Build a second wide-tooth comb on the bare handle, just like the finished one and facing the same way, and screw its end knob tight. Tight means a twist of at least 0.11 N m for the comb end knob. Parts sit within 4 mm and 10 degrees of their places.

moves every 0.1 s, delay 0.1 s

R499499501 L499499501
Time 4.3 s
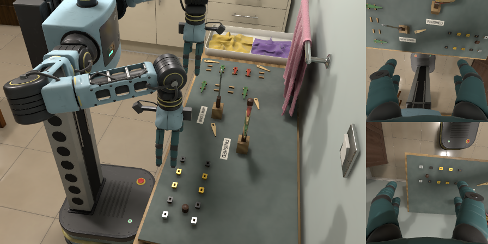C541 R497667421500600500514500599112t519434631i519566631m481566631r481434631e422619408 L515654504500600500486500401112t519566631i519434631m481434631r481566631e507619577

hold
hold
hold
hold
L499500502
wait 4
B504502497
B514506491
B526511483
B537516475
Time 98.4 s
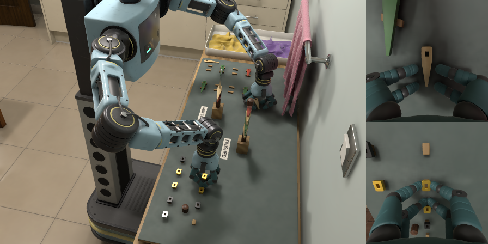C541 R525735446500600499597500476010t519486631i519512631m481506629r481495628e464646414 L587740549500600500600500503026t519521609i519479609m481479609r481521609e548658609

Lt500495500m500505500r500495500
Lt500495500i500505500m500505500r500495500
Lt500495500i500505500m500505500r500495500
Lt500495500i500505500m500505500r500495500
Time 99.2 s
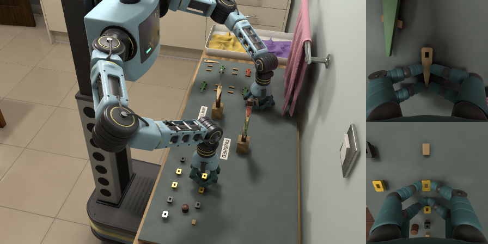C541 R525735446500600499597500476010t519486631i519512631m481506629r481495628e464646414 L587740549500600500600500504010t519512609i519487609m481491609r481509609e548658609

Lt500499500i500501500m500500499r500500499
Lt500497499i500504498m500502498r500498498
Li500505497m500503497r500497497
Li500504498
Lt500498499
Lr500498499
Lm500502499
R500497501 L499499500
R500493501 L500497500
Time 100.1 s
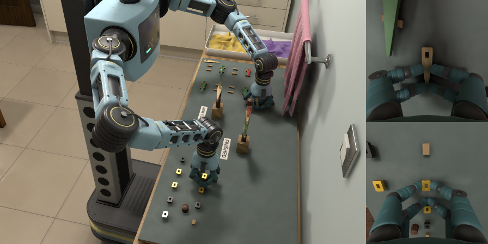C541 R525735446500600499597500476010t519486631i519512631m481506629r481495628e464646414 L587740549500600500600500504007t519512608i519488608m481493607r481507607e548658609

R500486501 L500495501
R499480501 L500493501t500498499m500502500r500498500
R499476503 L499491501
R500472507 L499490500i500502499m500503499r500497499
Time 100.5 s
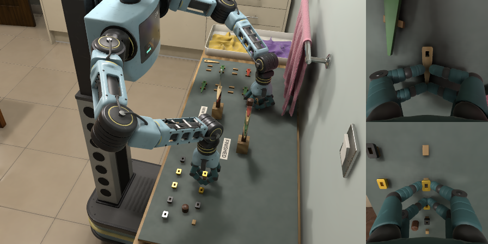C541 R525731446500600499597500476010t519486631i519512631m481506629r481495628e463645413 L587739549500600500600500504005t519511608i519489607m481493607r481507608e548658610

R502467513 L499491500
R503461519e507488500 L500492500
R504458528 Lr500497498
R505458534 Lm500503498
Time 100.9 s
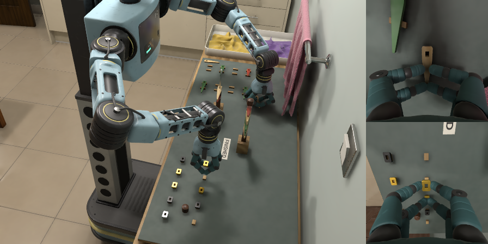C541 R526720450500600499597500476010t519486631i519512631m481506629r481495628e462642413 L587736549500600500600500504005t519510608i519489608m481493608r481506608e549656610

R505461539
R506463542 Lt500499500
R506464543
R507463542
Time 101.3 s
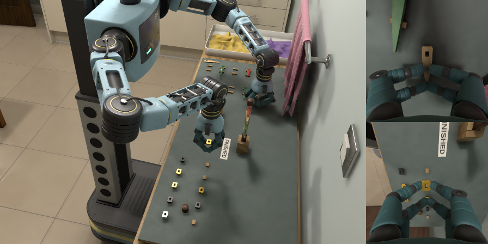C541 R528706462500600499597500476010t519486631i519512631m481506629r481495628e469639415 L588736549500600500600500504005t519511608i519489608m481493608r481506608e549657611

R506464542 Lr500497497
R505465542e533484517
R505465543
R507464543
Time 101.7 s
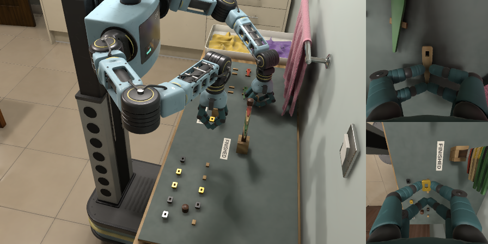C541 R531694477500600499597500476010t519486631i519512631m481506629r481495628e481634419 L588736549500600500600500504005t519511608i519489607m481493608r481507608e549657611

R507464542
R507466542
R506473544
R506480547
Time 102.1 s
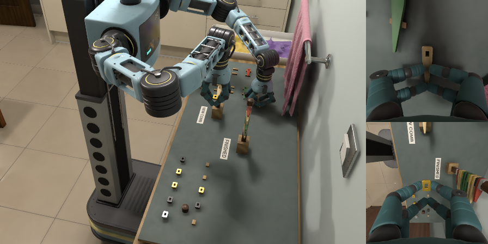C541 R534682491500600499597500476010t519486631i519512631m481506629r481495628e493628427 L588736549500600500600500504005t519511608i519489608m481494608r481507608e549657611

R507488551501500499500e531489537 Lm500503497
R508493554
R510497557
R511499558 Li500502500m500503498
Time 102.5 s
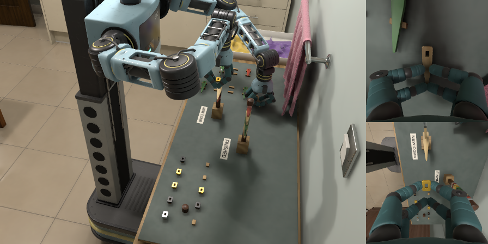C541 R537676508500600499597500476010t519486631i519512631m481506629r481495628e504624440 L588736549500600499600500504005t519511608i519489607m481494608r481507608e549657611

R509502551
R507504540
R504507526
R502508516
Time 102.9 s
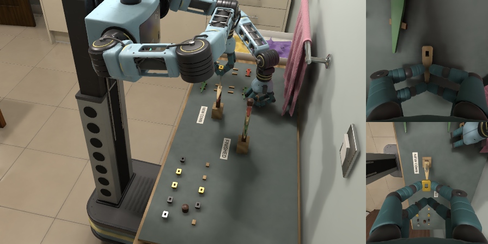C541 R541677526500600499597500476010t519486631i519512631m481506629r481495628e513624455 L588736549500600499600500504005t519511608i519490608m481493608r481507608e549657611

hold
R500503503
hold
hold
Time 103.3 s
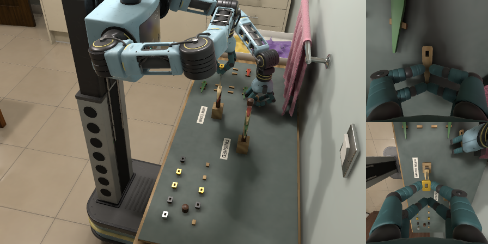C541 R542679530500600499597499476010t519486631i519512631m481506629r481495628e515625459 L588736549500600499600500504005t519511608i519490608m481493608r481507608e549657611

Li500502498
hold
Lr500497498
hold
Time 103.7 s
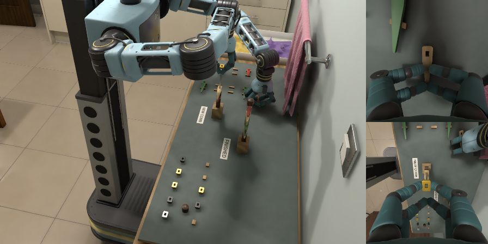C541 R542679530501600500597499476010t519486631i519512631m481506629r481495628e515625459 L588736549500600499600500504005t519511608i519490608m481493608r481507608e549657611

R498499498t500512495i500479490 L498498499
hold
hold
L499499499
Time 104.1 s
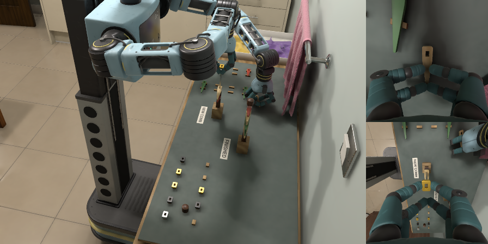C541 R542679530501600500597499476010t519486631i519512631m481506629r481495628e515625459 L587736549500600499600500504005t519511608i519490608m481493608r481507608e549657611

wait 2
R499501499
R500502498
R500503498
R499503499
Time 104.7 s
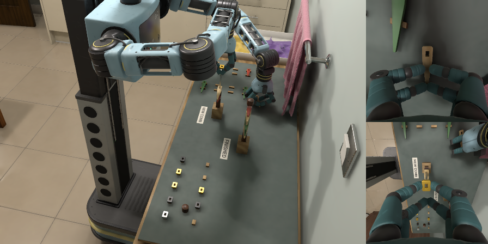C541 R542679530501600500597499476010t519486631i519512631m481506629r481495628e515625458 L587736549500600499600500504005t519511608i519490608m481493608r481507608e549657611

R499505500e500499501
R498506500
R498506500
R498506500
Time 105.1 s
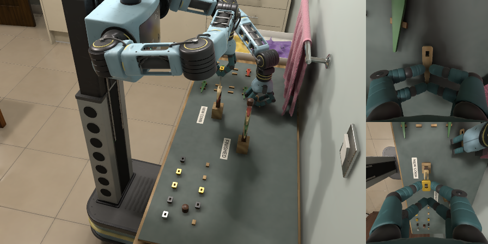C541 R542681530501600499597499476010t519486631i519512631m481506629r481495628e514625458 L587736549500600499600500504005t519511608i519490608m481493608r481507608e549657611

R499507499
R499508499
hold
hold
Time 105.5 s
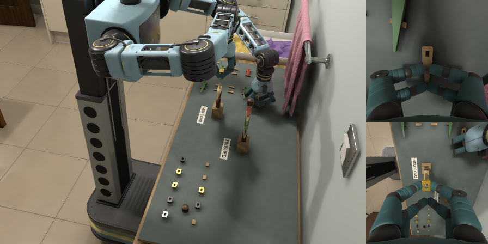C541 R542684530501600500597499476010t519486631i519512631m481506629r481495628e515626458 L588736549500600499600500504005t519511608i519490608m481493608r481507608e549657611

hold
R498500499
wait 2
R499504500
R499508500
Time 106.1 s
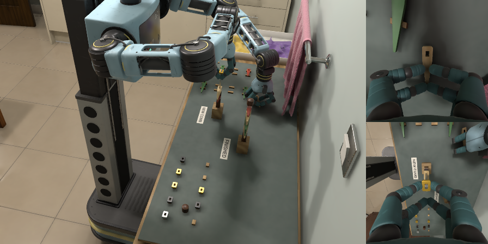C541 R542684529501600500597499476010t519486631i519512631m481506629r481495628e515626458 L588736549500600499600500504005t519511608i519490608m481493608r481507608e549657611

R499513500
R499515500
R499516499
R499517499
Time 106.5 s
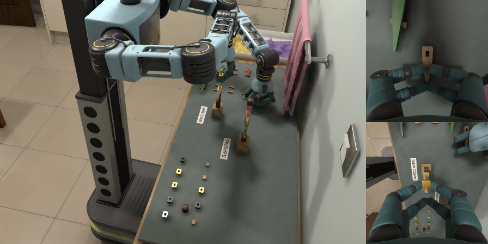C541 R542689530501600500597499476010t519486631i519512631m481506629r481495628e515628458 L588736549500600499600500504005t519511608i519490608m481493608r481507608e549657611

R499516499
R499516499
R499516499
R499516499
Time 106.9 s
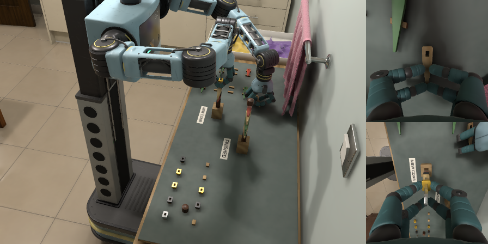C541 R543695530500600499597499476010t519486631i519512631m481506629r481495628e515631459 L588736549500600499600500504005t519511608i519490608m481493608r481507608e549657611

R499513500
R498510500
hold
Rt500509497i500484493m500490495r500510495
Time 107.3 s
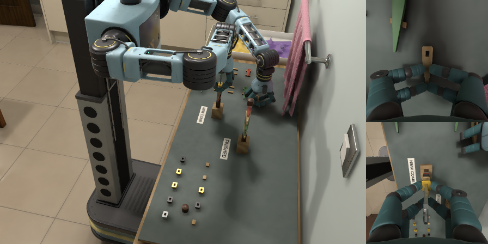C541 R543699530500600500597499476010t519486631i519512631m481506629r481495628e516634459 L588736549500600499600500504005t519511608i519490608m481493608r481507608e549657611

Rt500503499i500494498m500497499r500503499
Rt500499500i500501500m500501500r500499500
Rt500497500i500503500m500503500r500497500
Rt500495500i500505500m500505500r500495500
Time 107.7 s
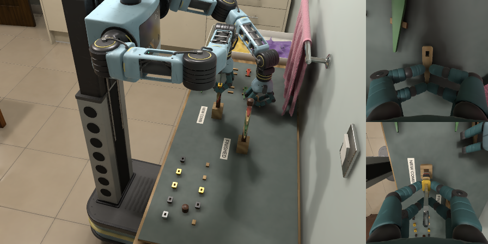C541 R542700530501600500597499476013t519484631i519513631m481508629r481494629e516634459 L588736549500600499600500504005t519511608i519490608m481493608r481507608e549657611

Rt500492500i500509499m500511501r500488501
Rt500495500i500507500m500511502r500488502
Rt500499500r500490502
Ri500501500m500505501r500494501
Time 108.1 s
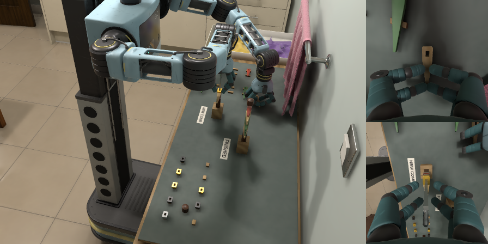C541 R542699530501600500597499476027t519477631i519521631m481517630r481483630e516634459 L588736549500600499600500504005t519511608i519490608m481493608r481507608e549657611

hold
Rm500502500
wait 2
R496498491 L499492500
R494497482 L499483500
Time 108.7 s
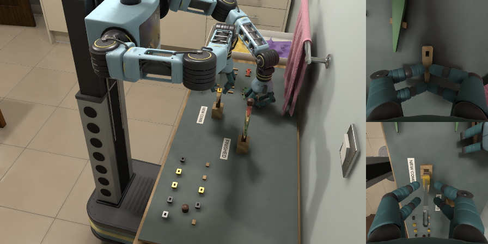C541 R542699530501600500597499476026t519479631i519521631m481521631r481479631e516634459 L588736549500600499600500504005t519511608i519490608m481493608r481507608e549657611

R492494470e489494472 L498471499
R491493461 L498462498
R490494456 L496459498
R490496455 L494458497
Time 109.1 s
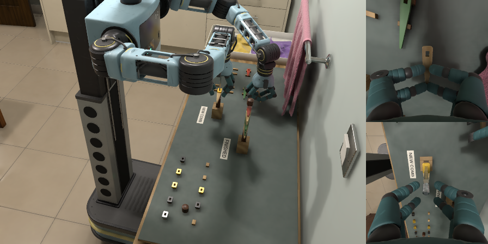C541 R540698521501600500597499476026t519479631i519521631m481521631r481479631e512632451 L587728549500600499600500504005t519511608i519490608m481493608r481507608e549653613

R490500454 L492460495501503500500
R490504453 L489460494501505500500
R490508453e472501465 L486461492500507500500
R490510454 L484462491500507501500
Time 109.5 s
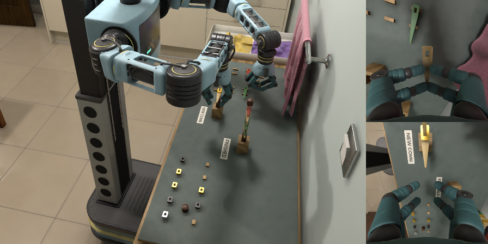C541 R537698506501600500597499476026t519479631i519521631m481521631r481479631e504632437 L585714547501600500600499501005t519511608i519490608m481494608r481506608e549648615

R490511455 L483463491500507501500
R490511456 L483464492500507501500
R490511456 L483463492500507500500
R490511456499499501500 L483463492500507500500
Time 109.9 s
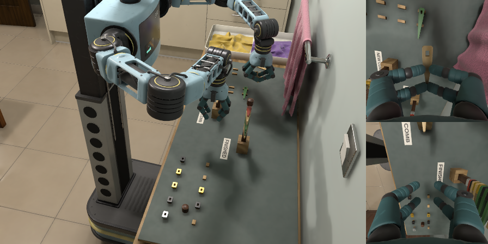C541 R533701490501600500597499476026t519479631i519521631m481521631r481479631e493633426 L580701544500600499600499493004t519510608i519490607m481494608r481506608e550643615

R490511455 L482462492501507500500
R490510455 L482463491501508501500
R490510455 L480465490500508501500
R491510455 L478468488500507501500i500501500
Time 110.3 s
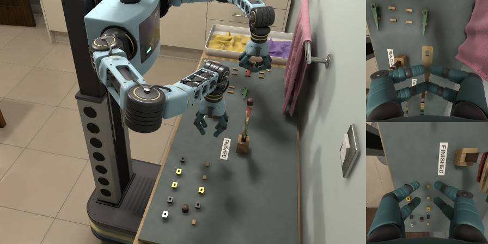C541 R530705475500600500597500477026t519479631i519521631m481521631r481479631e480636418 L574688542501600500599499484004t519510608i519490607m481494608r481506608e550638615

R491510456 L475474486500505501500
R492510456 L472480485
R492510456 L469488483500502500500
R492511456 L466493481500501500500
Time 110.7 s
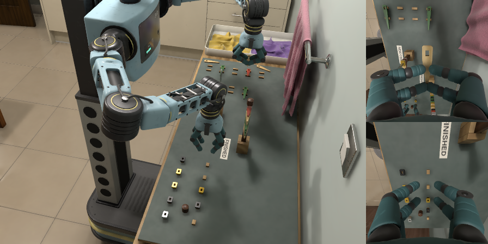C541 R527709459500600500597500477026t519479631i519521631m481521631r481479631e467638414 L566679537500600499597500478004t519510608i519490608m481494608r481506608e551634612

R491513456 L464498481e504495483
R492516457 L463500481
R493520461 L461503480
R494524467 L461504480
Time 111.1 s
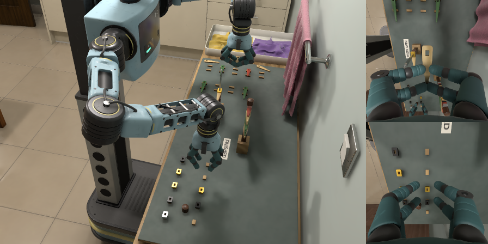C541 R524713444500600500597500477026t519479631i519521631m481521631r481479631e457638412 L554677531501600500597499477004t519510608i519490608m481494608r481506608e552633607

R495525474 L467506484
R496525480 L477507489
R497521486 L485509494
R497515491 L491509497
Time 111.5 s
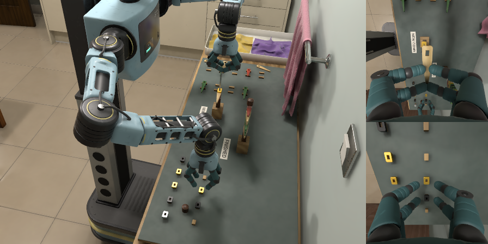C541 R522722434500600500597500477026t519479631i519521631m481521631r481479631e453640412 L543679525501600500597499477004t519510608i519490608m481494608r481506608e553633600

R498508496 L494507499
hold
hold
hold
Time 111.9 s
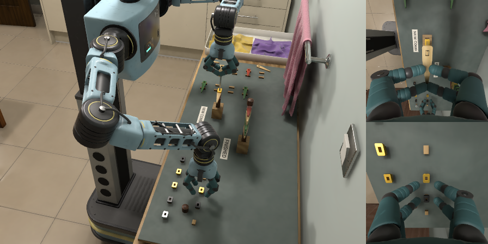C541 R521726431500600500597500477026t519479631i519521631m481521631r481479631e453641412 L540682524500600500597500477004t519510608i519490608m481494608r481506608e553634599

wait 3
R500499502 L500499503
R500499503
hold
hold
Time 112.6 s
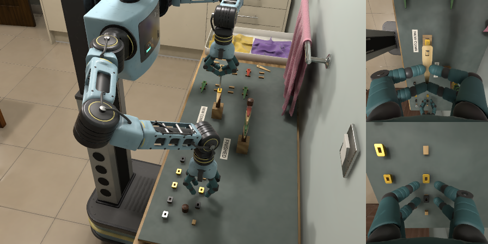C541 R521726432500600499597500477026t519479631i519521631m481521631r481479631e453641412 L540682524500600500597500477004t519510608i519490608m481494608r481506608e553634599

hold
L499501502
L500501502
L500502502
L500503502
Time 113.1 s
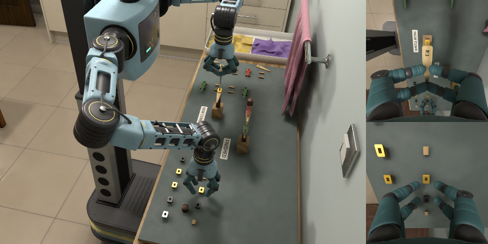C541 R521726432500600499597500477026t519479631i519521631m481521631r481479631e454641412 L540682524500600500597500477004t519510608i519490608m481494608r481506608e553634599

L500504502
L499505502
L499506502
L499507501t500499499
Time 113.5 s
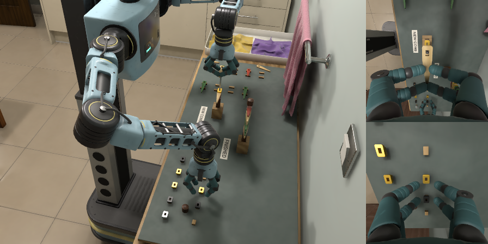C541 R521726432500600499597500477026t519479631i519521631m481521631r481479631e454641412 L541683524500600500597500477004t519510608i519490608m481494608r481506608e553635600

L500508501
L500509501
L499509501r500498499
L499508501
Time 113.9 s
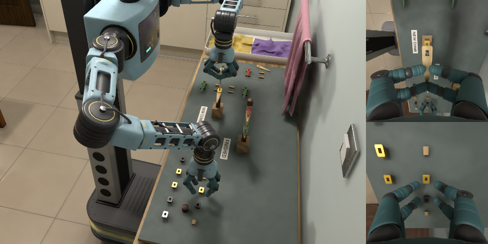C541 R521726432500600499597500477026t519479631i519521631m481521631r481479631e454641412 L541686524500600500597500477004t519510608i519490608m481494608r481506608e553636600

L499506501i500502499
hold
hold
hold
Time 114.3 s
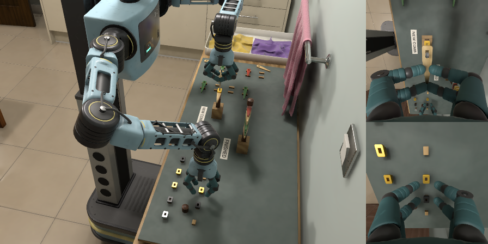C541 R521726432500600499597500477026t519479631i519521631m481521631r481479631e454641412 L541688524500600500597500477004t519510608i519490608m481494608r481506608e553637600

hold
L500503501
L500508501
L499513501
L499516501
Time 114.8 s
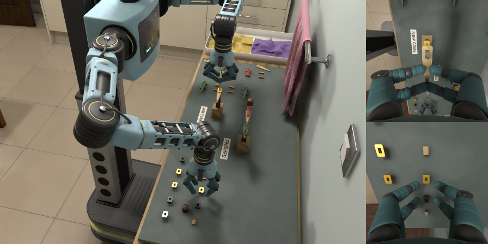C541 R521726432500600499597500477026t519479631i519521631m481521631r481479631e454641412 L541690524500600500597500477004t519510608i519490608m481494608r481506608e553638600

L498517501
L498517501
L498518501
L499517501
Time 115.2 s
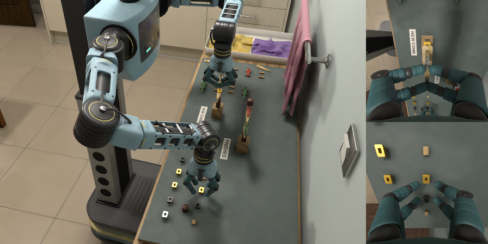C541 R521726432500600499597500477026t519479631i519521631m481521631r481479631e454641412 L541695524500600500597500477004t519510608i519490608m481494608r481506608e553640600

L500517501
L499516501
L500516501
L500515501
